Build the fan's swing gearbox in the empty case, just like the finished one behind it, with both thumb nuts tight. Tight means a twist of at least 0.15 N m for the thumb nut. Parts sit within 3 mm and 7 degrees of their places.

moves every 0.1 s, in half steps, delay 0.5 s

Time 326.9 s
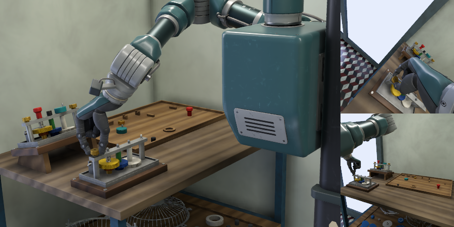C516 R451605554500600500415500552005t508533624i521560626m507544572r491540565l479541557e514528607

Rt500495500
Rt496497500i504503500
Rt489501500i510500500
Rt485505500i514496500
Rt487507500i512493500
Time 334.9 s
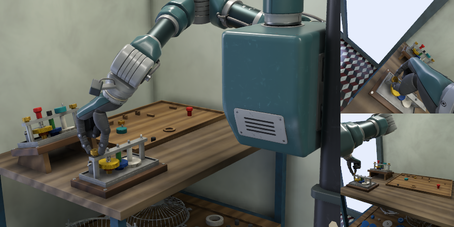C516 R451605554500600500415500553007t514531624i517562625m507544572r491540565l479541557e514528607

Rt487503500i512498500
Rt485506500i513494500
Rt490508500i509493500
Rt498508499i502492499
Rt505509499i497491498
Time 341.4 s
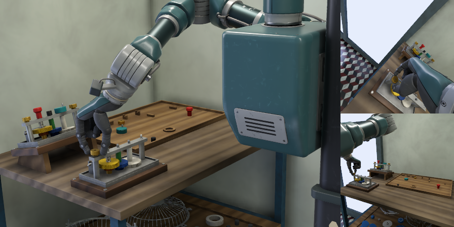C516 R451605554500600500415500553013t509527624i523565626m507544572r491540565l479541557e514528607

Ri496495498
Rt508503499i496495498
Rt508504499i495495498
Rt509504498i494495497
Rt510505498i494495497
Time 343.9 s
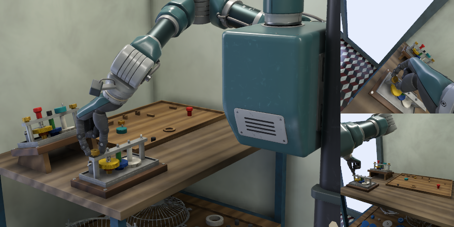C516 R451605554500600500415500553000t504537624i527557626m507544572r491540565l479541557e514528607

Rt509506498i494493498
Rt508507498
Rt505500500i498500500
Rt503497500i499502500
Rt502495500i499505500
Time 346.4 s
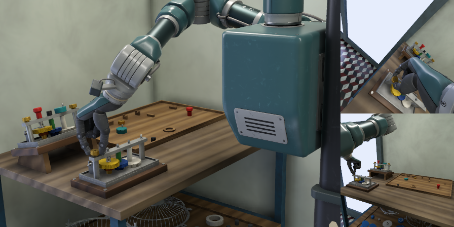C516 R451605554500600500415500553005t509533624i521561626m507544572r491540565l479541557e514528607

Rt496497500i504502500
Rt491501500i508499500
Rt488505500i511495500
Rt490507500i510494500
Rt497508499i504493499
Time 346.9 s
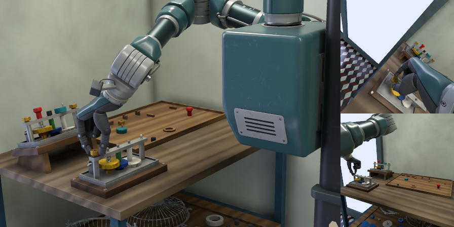C516 R451605554500600500415500553011t513529624i517564626m507544572r491540565l479541557e514528607

Rt503509499i497492499
Rt507509499i494490498
Rt508505500i495493499
hold
hold
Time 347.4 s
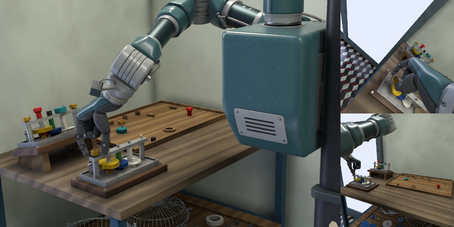C516 R451605554500600500415500553006t501532624i530561626m507544572r491540565l479541557e514528607

Ri497494497
hold
Rt506505499
R501500499i497494498
Rt507504499
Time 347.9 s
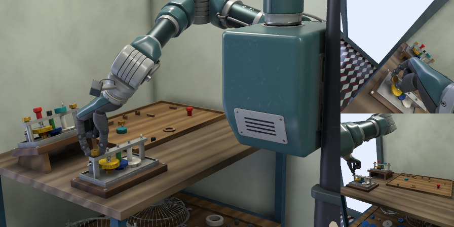C516 R451605554500600500415500553000t504536624i527557626m507544572r491540565l479541557e514528607

Ri497494498
Rt500499500i499500500
Rt498497500i501502500
Rt497496500i503503500
Rt497497500
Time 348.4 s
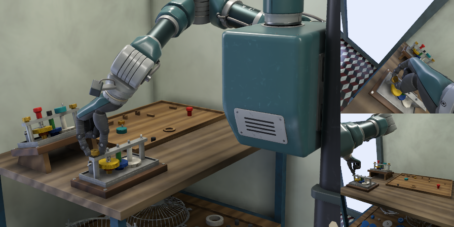C516 R451605554500600500415500552001t505535624i526558626m507544572r491540565l479541557e514528607

Rt497499500i503500500
Rt497502500i503499500
Rt497503500i502498500
Rt499504499i500497499
Rt503506500i497494499
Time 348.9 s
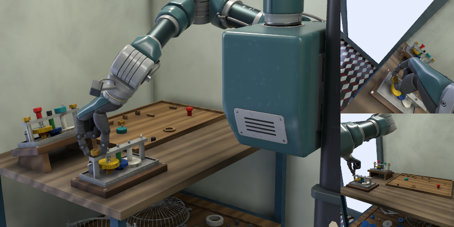C516 R451605554500600500415500553006t504531624i527561626m507544572r491540565l479541557e514528607

Rt507508499i495492498
Rt508508499i495491498
Rt507504499i496494498
Rt507503500
hold
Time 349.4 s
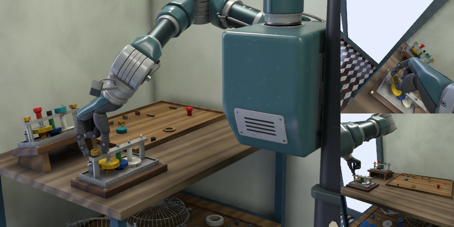C516 R451605554500600500415500553003t500534624i530559625m507544572r491540565l479541557e514528607

hold
Ri497494498
hold
hold
Ri498494498
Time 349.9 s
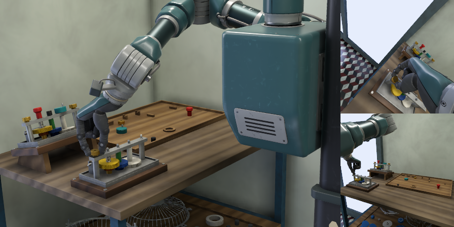C516 R451605554500600500415500553000t504536624i527557626m507544572r491540565l479541557e514528607

hold
Rt503505499i499495498
Rt499500499i502500499
Rt496497500i504503500
Rt498495500i502504500
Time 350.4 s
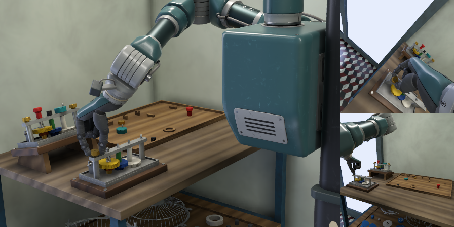C516 R451605554500600500415500553000t505536624i526558626m507544572r491540565l479541557e514528607

Rt502493500i497506500
Rt509493500i491506500
Rt512494500i488505500
Rt499501500i501500500
Rt501500500i498501500m500500501
Rt504499501i496501500m499499502r500500501l500499501
Ri492502500
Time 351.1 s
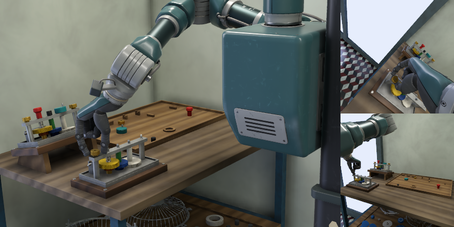C516 R451605554500600500415500553006t503532624i529562625m507544572r491540565l479541557e514528607

Rt505506500i495499500l500499502
Rt501506500i498496500
Rt500506500i500495500
Rt500500499i500494500
Rt500502499i500497499
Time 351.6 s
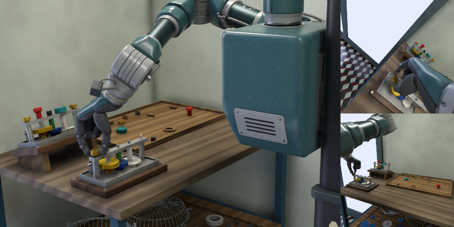C516 R451605554500600500415500553012t510528624i520566626m507544573r491540565l479540557e514528607

Rt501507498i501494498m500500499r500500499l500500499
Rt501510498i501493498m500500497r500500497l500500497
hold
Rm500500497r499500497
Rt501508498i501493498m500500497r499500497l501501498
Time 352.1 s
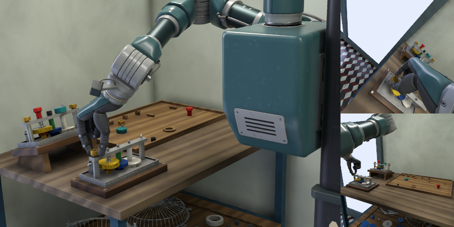C516 R451605554500600500415500553008t515530625i515564626m506543574r491540566l479539559e514528607

Rm500500497l501501498
Rm500500497r500500497l501501498
Rm500500497r500501497l500500498
hold
Rm500500497l500501498
hold
Rm500501498r500501499
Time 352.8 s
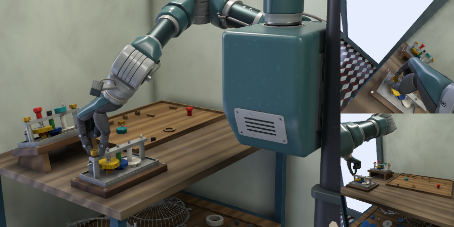C516 R451605554500600500415500553007t515531624i515563626m506544569r490540561l479540555e514528607

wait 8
R500500497
hold
R500502497
hold
hold
R500500497i501493498
Rt500500499i500501500m500500502r500500502l500500501
Rt500495500i500505500m500500503l500499502
Rt497496500i503504500r500499503
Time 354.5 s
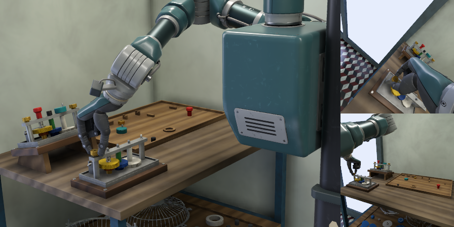C516 R451606554500600500415500553007t515531624i515563626m506545564r490542558l479541552e514528607

Rt491499500i508501500m500500503l501499502
Rt487504500i512496500r500499502l501500502
Rt487507500i512494500m500500502r500500502
Rt494507500i507493500
Rt501508500i500492499m500500501l500500501
Rt506509499i495491498m500500501r500500501
Rt507509499i494491498l500500501
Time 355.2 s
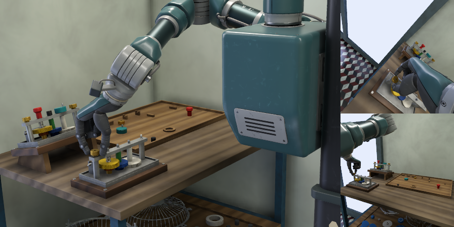C516 R451606554500600500415500553013t510528624i521566626m506545568r490541561l479540554e514529607

Rt507505500i496495499m500500501r500500501
Ri496495498
Rt508504499i496496498
Rt509504498i495496497
Rt510504498i494495498
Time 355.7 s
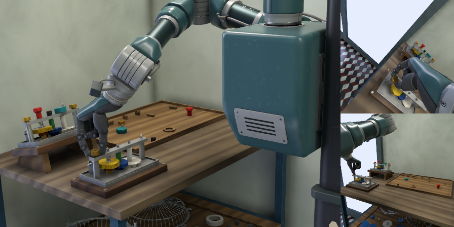C516 R451606554500600500415500553000t503537624i527557625m506545570r490541563l479540556e514529607

Rt510505498i494495498m500500501r500500501
Rt510507498i495494498
Rt509508498l500500501
hold
Rt504498500i499503500
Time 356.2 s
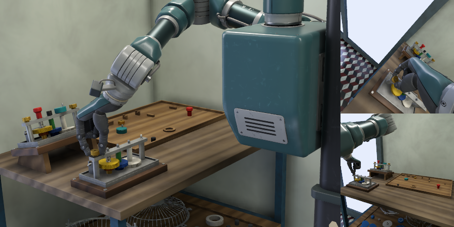C516 R451606554500600500415500552003t506535624i523560626m506545570r490541563l479540557e514528607

Rt502495500i498505500
Rt500495500i499505500
Rt494498500i505502500
Rt488502500i511498500
Rt486506500i514494500
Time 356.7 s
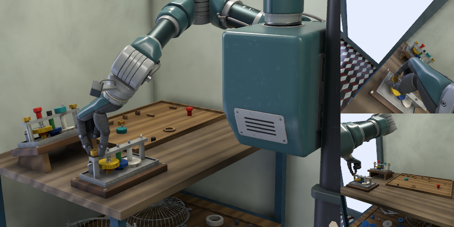C516 R451606554500600500415500553007t515532625i516562626m506545571r490541564l479540558e514529607

Rt490508499i510493499
Rt497509499i503492499
Rt504510499i497491498
Rt507509499i494491498
Rt508505500i496494499
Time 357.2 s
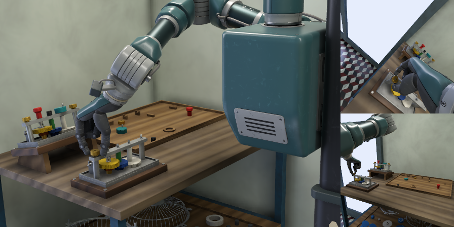C516 R451606554500600500415500553012t508528625i523566626m506545571r490541564l479540558e514528607

Ri496495499
Rt508504499i496496498
Rt509504499i495496498
Rt510504498i495496497
Rt510505498i494495498
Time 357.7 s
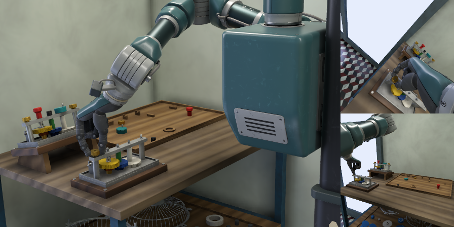C516 R451606554500600500415500553000t503538624i527557625m506545571r490541564l479540558e514528607

Rt510506498i494494498
Rt509507498
Rt508508498
Rt504499500i498501500
Rt503496500i499504500
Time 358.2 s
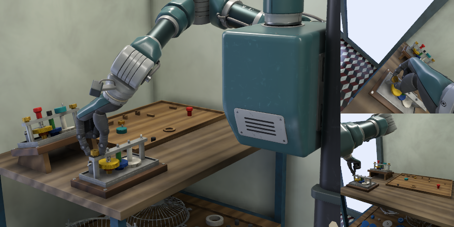C516 R451606554500600500415500553004t507534625i522561625m506545571r490541564l479540558e514528607

Rt502495500i499505500
Rt497497500i503503500
Rt490500500i509500500
Rt485505500i513496500
Rt487507500i512494500
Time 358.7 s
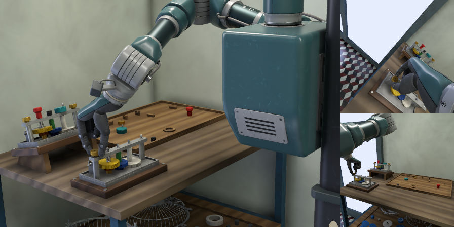C516 R451606554500600500415500553008t515531625i515563626m506545571r490541564l479540558e514528607

Rt494508499i506493499
Rt502509499i499491498
Rt507510499i495490498
Rt508506500
Rt507504500i496495499
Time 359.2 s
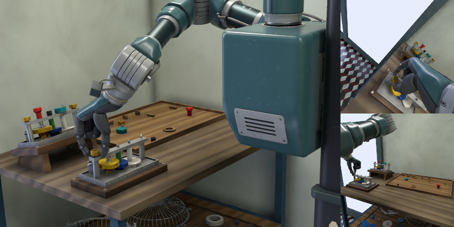C516 R451606554500600500415500553010t504529625i526565626m506545571r490541564l479540558e514528607

Rt508504499i496496498
Rt508504499i495496498
Rt509504498i495496497
Rt510505498i494495498
Rt510506498i494494498
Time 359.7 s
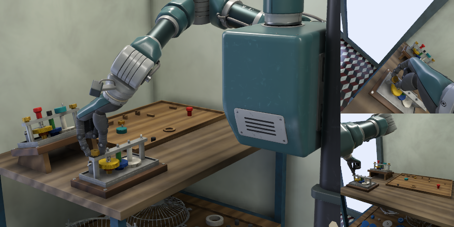C516 R451606554500600500415500553000t503537625i527557626m506545571r490541564l479540558e514528607

Rt510507498i495494498
Rt509508498
Rt505500500i498501500
Rt503497500i498503500
Rt502495500i498505500
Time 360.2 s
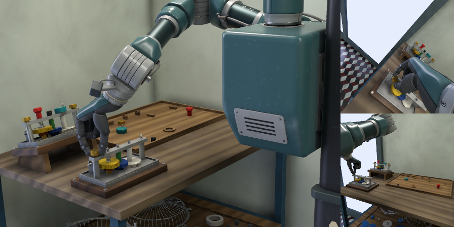C516 R451606554500600500415500553005t509533624i521561626m506545571r490541564l479540558e514529607

Rt500496500i501504500
Rt493499500i507502500
Rt486503500i512497500
Rt485507500i513493500
Rt491508499i509492499
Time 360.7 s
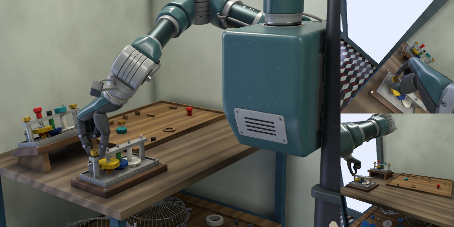C516 R451606554500600500415500553010t515530625i515564626m506545571r490541564l479540558e514528607

Rt499509499i501492499
Rt506510499i496491498
Rt507509499i494491498
Rt507505500i496495499
Rt507504499
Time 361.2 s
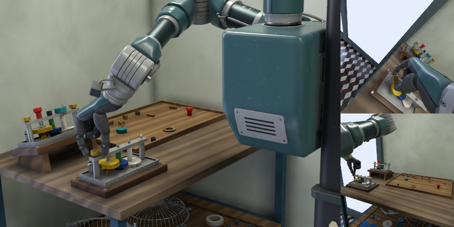C516 R451606554500600500415500553008t502531625i528563626m506545571r490541564l479540558e514528607

Rt508503499i496496498
Rt509504499i495496498
Rt510504498i494496497
Rt510505498i494495497
Rt511506498i495494498
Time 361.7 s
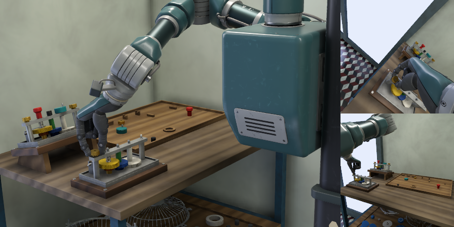C516 R451606554500600500415500553000t503537625i526558626m506545571r490541564l479540558e514528607

Ri496493498
Rt508508498
Rt503498500i498502500
Rt502495500i499505500
hold
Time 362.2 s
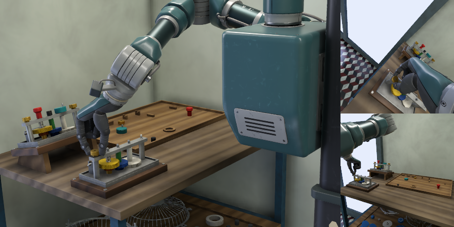C516 R451606554500600500415500553006t510532624i519562625m506545571r490541564l479540558e514529607

R500500497t496497500i505503500
Rt489501500i510499500
Rt485506500i514495500
Rt488508500i510493500
Rt495509499i504492499
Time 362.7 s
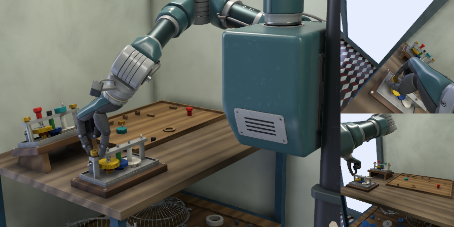C516 R451606554500600500415500552011t516529625i515565626m506545571r490541564l479540558e514528607

Rt503509499i498491498
Rt507510499i495491498
Rt508505500
Rt508504500i496495499
Rt508504499i496496498
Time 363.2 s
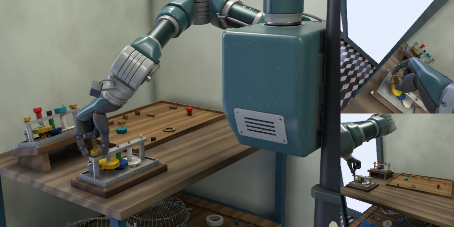C516 R451606554500600500415500553006t501532625i529562626m506545571r490541564l479540558e514529607

Rt508504499i495496498
Rt510504499i495496498
Rt510505498i494495498
Rt511506498i495494498
Rt510507498i495493498
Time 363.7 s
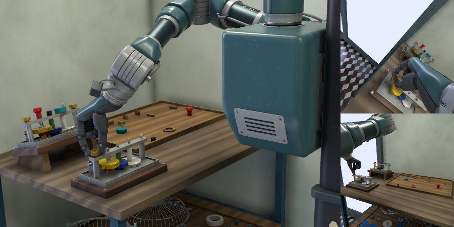C516 R451606554500600500415500553000t504537625i526558626m506545571r490541564l479540558e514529607

hold
Rt505499500i498501500
Rt503496500i499504500
Rt502495500i499505500
Rt498497499i502504499
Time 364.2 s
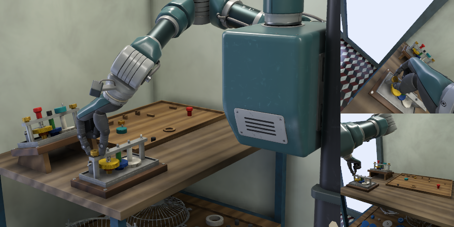C516 R451606554500600500415500553006t511532625i518562626m506545571r490541564l479540558e514529607

Rt491500499i508501499
Rt486504500i513497500
Rt486507500i513494500
Rt493508500i507493500
Rt501509499i500491499
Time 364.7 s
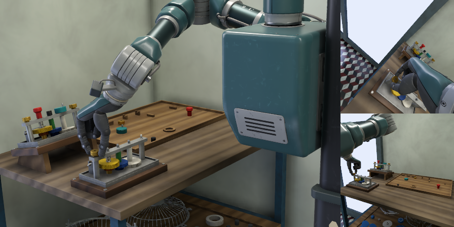C516 R451606554500600500415500552012t516528625i515566626m506545571r490541564l479540558e514529607

Rt506509499i495490498
Rt507508499i494491498
Rt507504500i496495499
Rt507504500
Rt509504499i496496498
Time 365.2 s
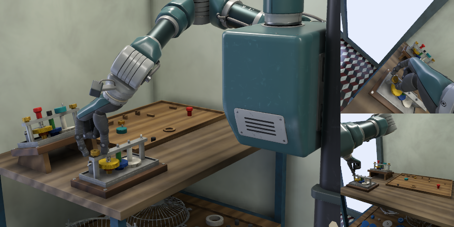C516 R451606554500600500415500553004t500534625i530561625m506545571r490541564l479540558e514529607

Rt509504499i495496498
Rt510504498i494496497
Rt511505498i494495497
Rt511506498i495494498
Ri496493498
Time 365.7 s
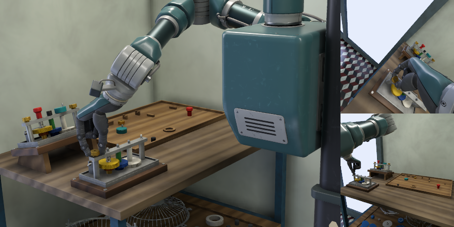C516 R451606554500600500415500553000t504537625i526558626m506545571r490541564l479540558e514529607

Rt507508498
Rt503498500i498503500
Rt503495500i499505500
Rt501495500i500505500
Rt495498500i506503500
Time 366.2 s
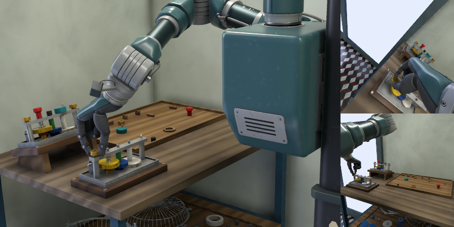C516 R451606554500600500415500553007t512532625i517562626m506545571r490541564l479540558e514529607

Rt488502500i511498500
Rt485506500i514494500
Rt490508500i510493500
Rt497509499i503492499
Rt505510499i497491498
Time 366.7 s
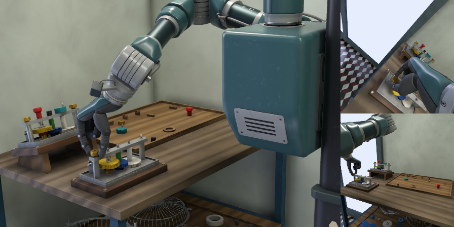C516 R451606554500600500415500552013t516527625i515567626m506545571r490541564l479540558e514529607

Rt507509499i494491498
Rt507505500i495494499
Rt507504500i496495499
Rt508504499i496496498
Rt509504499i495496498
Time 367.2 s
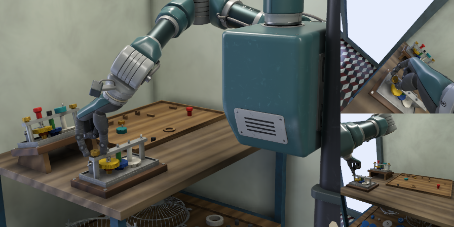C516 R451606554500600500415500553001t501536625i529559625m506545571r490541564l479540558e514529607

Rt510504498i495496497
Rt511505498i495495498
Rt511506498i495494498
Rt510507498i495494498
Rt509508498
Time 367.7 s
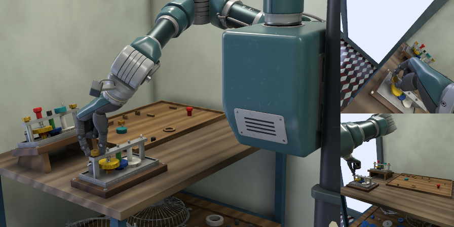C516 R451606554500600500415500552001t504536625i525559626m506545571r490541564l479540558e514529607

Rt506499500i498502500
Rt505496500i499505500
Rt504495500i499505500
R500500497t497497500i503503500
Rt490500500i509500500
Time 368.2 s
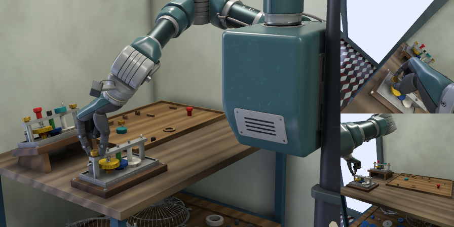C516 R451606554500600500415500552007t511532625i517562626m506545571r490541564l479540558e514529607

Rt485505500i513496500
Rt486507500i512494500
Rt494508499i506493499
Rt502509499i499491499
Rt508510499i495490498
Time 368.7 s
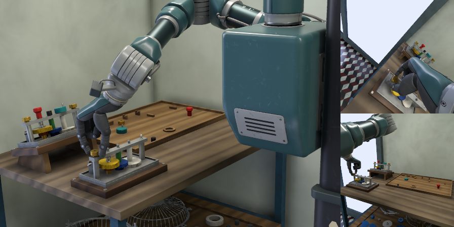C516 R451606554500600500415500553014t515527625i517567626m506545571r490541564l479540558e514529607

Rt508506500i495493499
hold
Rt508504499i496495498
Rt508504499i495496498
Rt509504498i494496497
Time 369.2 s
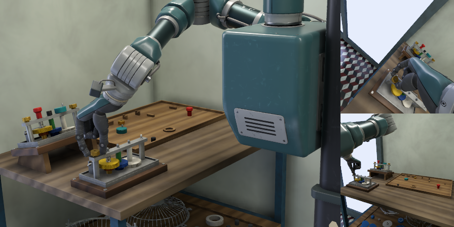C516 R451606554500600500415500553000t502537624i529558625m506545571r490541564l479540558e514529607

Rt511504498i494495497
Rt511504499i494495498
Rt512505499i495494498
hold
Rt508498500i498501500
Rt506496500i498504500
